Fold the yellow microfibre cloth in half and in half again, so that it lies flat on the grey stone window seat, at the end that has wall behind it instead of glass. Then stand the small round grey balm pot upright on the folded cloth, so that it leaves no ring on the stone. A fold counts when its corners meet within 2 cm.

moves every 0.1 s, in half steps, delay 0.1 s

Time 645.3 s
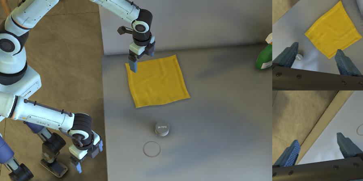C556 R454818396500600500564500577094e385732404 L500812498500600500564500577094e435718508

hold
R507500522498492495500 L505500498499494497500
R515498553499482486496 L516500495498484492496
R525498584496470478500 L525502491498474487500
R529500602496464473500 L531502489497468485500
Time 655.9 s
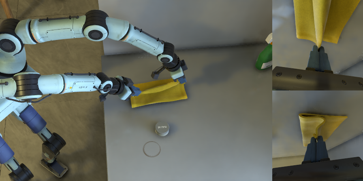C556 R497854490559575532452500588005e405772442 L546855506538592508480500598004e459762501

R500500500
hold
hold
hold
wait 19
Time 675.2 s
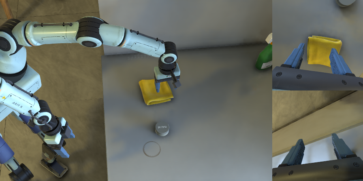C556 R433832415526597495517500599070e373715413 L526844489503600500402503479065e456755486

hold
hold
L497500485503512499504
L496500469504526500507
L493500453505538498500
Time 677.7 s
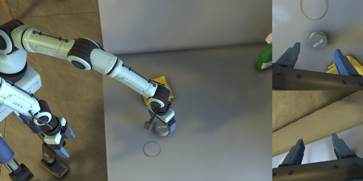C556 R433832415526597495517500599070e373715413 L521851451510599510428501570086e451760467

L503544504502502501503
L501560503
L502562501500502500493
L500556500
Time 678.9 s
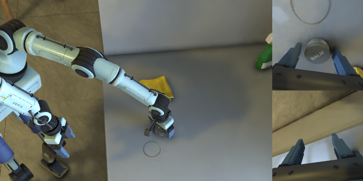C556 R433832415526597495517500599070e373715413 L522865452510599510429499571080e453772467

L500500500500500500460
L500500500500500500460
L500498500500500500490
L500488500500500500490
L500476500500500500490
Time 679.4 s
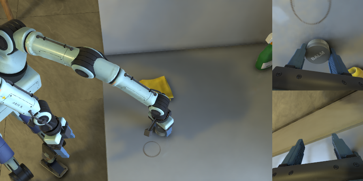C556 R433832415526597495517500599070e373715413 L522865452509599510429499571056e453772467

L501462498
L500456500
L500450500
L500450500
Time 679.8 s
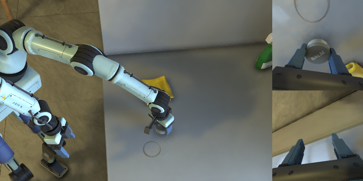C556 R433832415526597495517500599070e373715413 L522860452510599510429500571056e453768467

L500462500
L500478500
hold
hold
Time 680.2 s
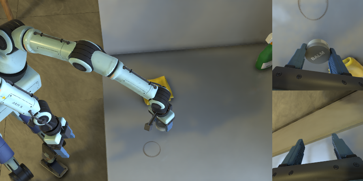C556 R433832415526597495517500599070e373715413 L522854452510599510429499571056e452763467

hold
L497490528
L493484555
L491478584
L488478598498500499500
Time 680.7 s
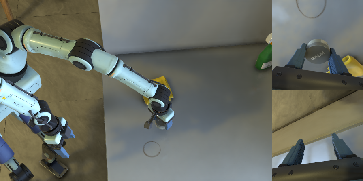C556 R433832415526597495517500599070e373715413 L521853455510599510429499571056e452760468

L486482611
L486488619
L487496622
L487502622
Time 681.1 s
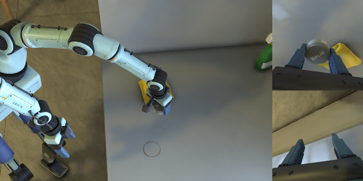C556 R433832415526597495517500599070e373715413 L520850471510599509429500571056e452750476

L487508613
L487514604
L489522587
L491530572
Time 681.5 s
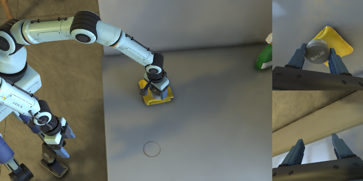C556 R433832415526597495517500599070e373715413 L518851489510599509429500571056e453746485

L494536549
L496538529
L499536515
L499532506
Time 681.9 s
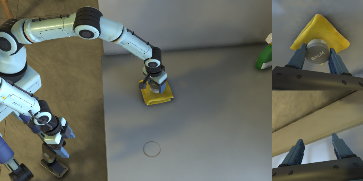C556 R433832415526597495517500599070e373715413 L517856499510599509429500571056e455748490

hold
hold
L500504500
hold
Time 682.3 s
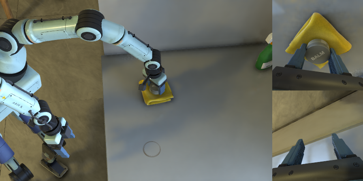C556 R433832415526597495517500599070e373715413 L516860500510599510429500571056e456751491

hold
hold
L500498500500500500514
L500498500500500500526
L500494500
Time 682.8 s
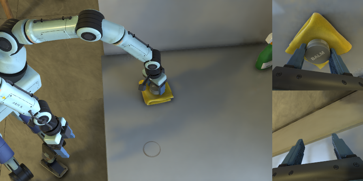C556 R433832415526597495517500599070e373715413 L516860500510599510429500571070e456751491

L500490500
L500474500
L500456500500500500505
L500432500502498501500
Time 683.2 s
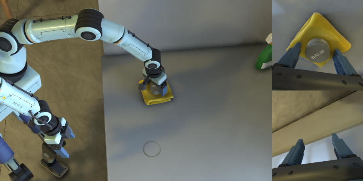C556 R433832415526597495517500599070e373715413 L516859500510599510429500571082e456750491

L496416498502496501503
L484408491502494501500
L468408483500492500500
L451416478500490500500
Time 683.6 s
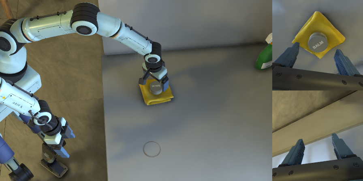C556 R433832415526597495517500599070e373715413 L516847499510599510428500570090e452742490

L438426471500486500503
L428438468500484500500
L423448466500484500500
L420458464500484500500
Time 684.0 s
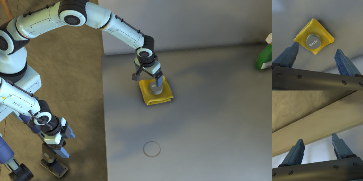C556 R433832415526597495517500599070e373715413 L507835496510599511424500565093e444729489

L421466465499484502500
L443478474
L467488485
hold
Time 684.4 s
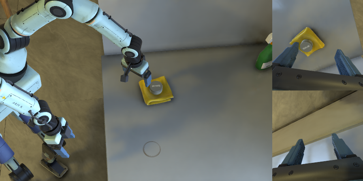C556 R433832415526597495517500599070e373715413 L495829490509599511419501558093e436719488

L496498498502498501500
hold
hold
hold
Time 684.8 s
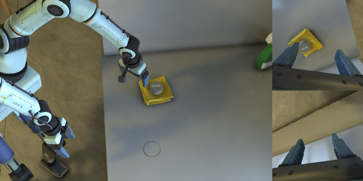C556 R433832415526597495517500599070e373715413 L494828489508599512418500557093e435718487

hold
hold
hold
hold
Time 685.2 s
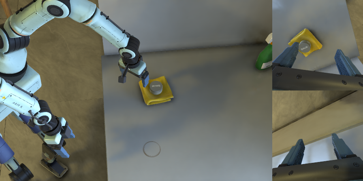C556 R433832415526597495517500599070e373715413 L494828489508599512418500557093e435718487

hold
hold
hold
hold
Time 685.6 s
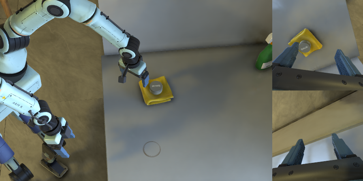C556 R433832415526597495517500599070e373715413 L494828489508599512418500557093e435718487

done
